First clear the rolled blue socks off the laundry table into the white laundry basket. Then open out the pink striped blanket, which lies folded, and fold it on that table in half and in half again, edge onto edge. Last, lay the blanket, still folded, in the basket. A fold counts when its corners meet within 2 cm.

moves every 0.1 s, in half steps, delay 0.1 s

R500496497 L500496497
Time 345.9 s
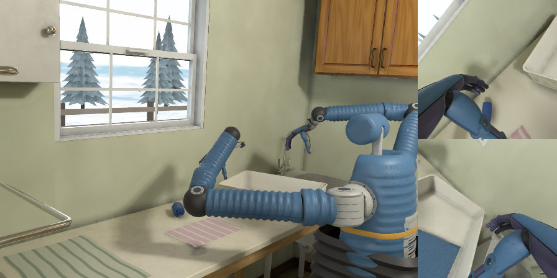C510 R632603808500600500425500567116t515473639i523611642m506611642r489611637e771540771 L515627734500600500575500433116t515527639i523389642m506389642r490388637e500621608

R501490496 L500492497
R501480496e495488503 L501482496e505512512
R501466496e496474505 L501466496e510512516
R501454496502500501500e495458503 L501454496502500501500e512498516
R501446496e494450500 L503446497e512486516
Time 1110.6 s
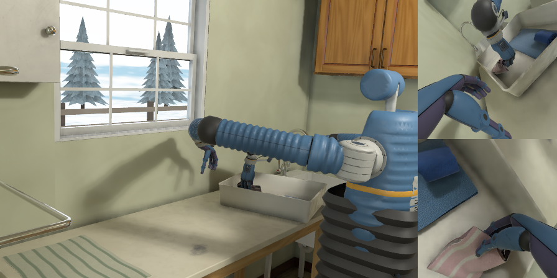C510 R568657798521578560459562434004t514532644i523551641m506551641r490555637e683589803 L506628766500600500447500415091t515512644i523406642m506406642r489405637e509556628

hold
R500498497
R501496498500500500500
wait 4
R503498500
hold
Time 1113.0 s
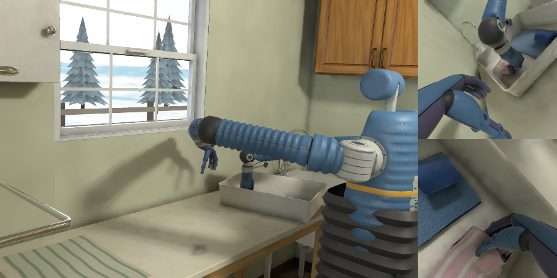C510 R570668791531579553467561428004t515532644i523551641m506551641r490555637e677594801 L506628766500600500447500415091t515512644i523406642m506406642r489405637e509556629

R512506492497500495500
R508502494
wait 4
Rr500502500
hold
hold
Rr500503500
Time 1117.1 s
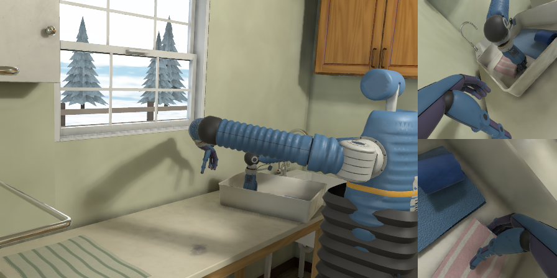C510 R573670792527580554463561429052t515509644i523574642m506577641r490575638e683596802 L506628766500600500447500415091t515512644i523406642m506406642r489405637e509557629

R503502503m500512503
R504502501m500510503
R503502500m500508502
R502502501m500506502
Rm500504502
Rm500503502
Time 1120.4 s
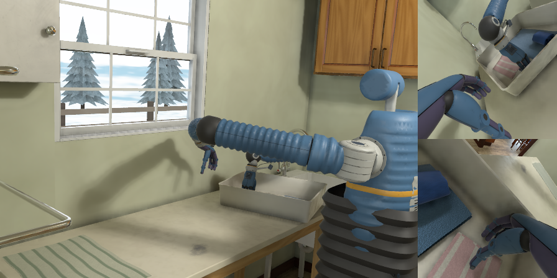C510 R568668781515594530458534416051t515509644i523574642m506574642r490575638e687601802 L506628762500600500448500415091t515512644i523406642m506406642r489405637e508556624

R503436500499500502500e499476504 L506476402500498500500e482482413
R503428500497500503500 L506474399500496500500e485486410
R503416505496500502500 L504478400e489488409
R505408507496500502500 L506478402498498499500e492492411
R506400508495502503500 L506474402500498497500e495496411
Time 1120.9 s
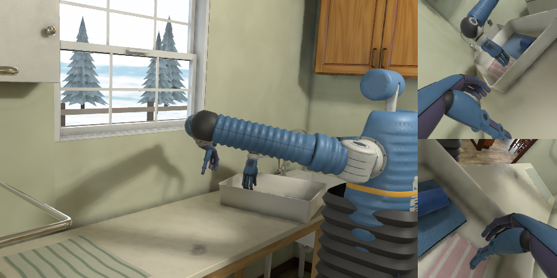C510 R569650782514595529457532415051t515509644i523574642m506574642r490575638e689593804 L507622738499600500450500414091t515512644i523406642m506406642r489405637e504549599

R509402505493502502500 L507474400e499494409
R512404495493500502500 L507478400498496499500
R517406480495500503500 L506476402
R528416461495504503500 L506476402
R537426445493508502500e522478506 L506474402500498500500e513502411
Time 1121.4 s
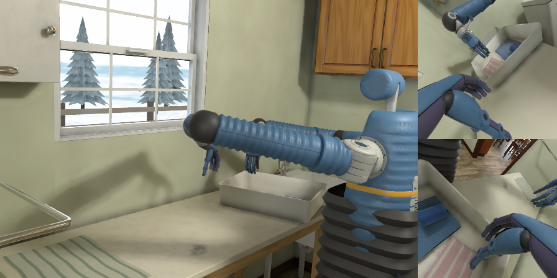C510 R571625781511596524456526414051t515509644i523574642m506574642r490575638e692584806 L508617712500600500452500412091t515512644i523406642m506406642r489405637e504547572

R543438432495510503500e526480507 L507474403500496500500e518500409
R547446421495510503500e526486504 L509474404e521506412
R548454417493508502500e524490503 L508480412498498499500e520514422
R548454417492508503500e521490503 L506482423498498499500e519512432
R548456417492510503500e521488503 L505486446
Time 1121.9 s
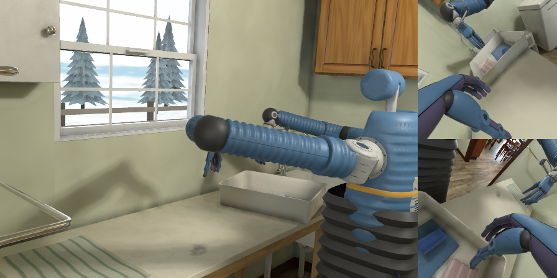C510 R581610762510598518449521417051t515509644i523574642m506574642r490575638e700579807 L509611687500600501454501411091t515512644i523406642m506406642r489405637e510548546

R548456420495510503500 L503490469
R547458424495508503500 L505492488
R542462430493506502500 L503494497
R532470448494506500500
R522478466497504500500
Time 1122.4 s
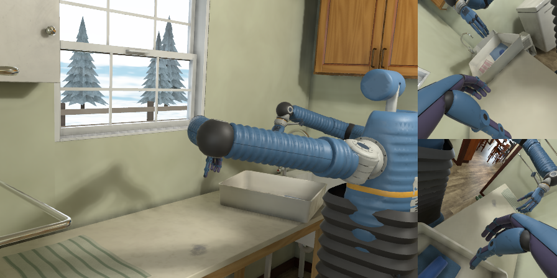C510 R593600741508599513442515420051t515509644i523574642m506574642r490575638e705575808 L510610679500600501454501411091t515512644i523406642m506406642r489405637e512549538

R513488482
hold
hold
hold
hold
hold
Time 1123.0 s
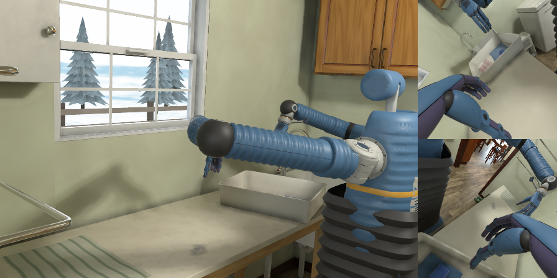C510 R595597737508599512441514421051t515509644i523574642m506574642r490575638e705574808 L510610679500600500454501411091t515512644i523406642m506406642r489405637e512549539

R506498500 L507496501
R506498502
L506494502
hold
hold
hold
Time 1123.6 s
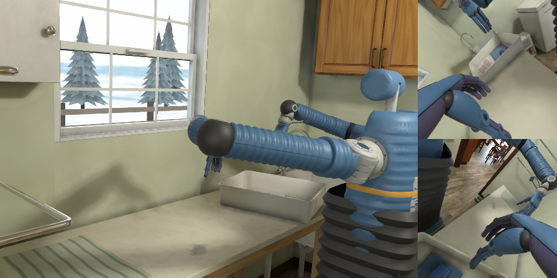C510 R596597737508599511441514421051t515509644i523574642m506574642r490575638e705574808 L510609679500600500454501411091t515512644i523406642m506406642r489405637e512549539

hold
hold
hold
hold
hold
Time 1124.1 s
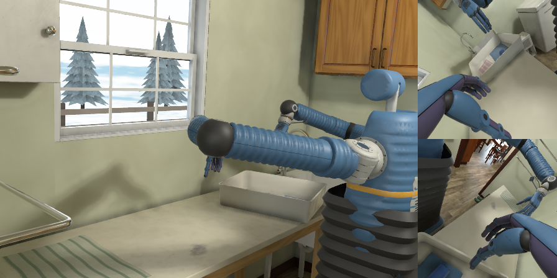C510 R596597737508599512441514421051t515509644i523574642m506574642r490575638e705574808 L510610679500600500454501411091t515512644i523406642m506406642r489405637e512549539

hold
hold
hold
hold
hold
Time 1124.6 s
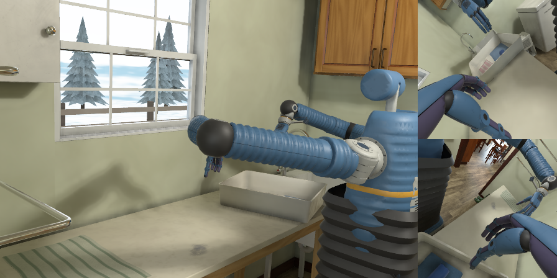C510 R596597737508599512441514421051t515509644i523574642m506574642r490575638e705574808 L510610679500600500454501411091t515512644i523406642m506406642r489405637e512549539

done
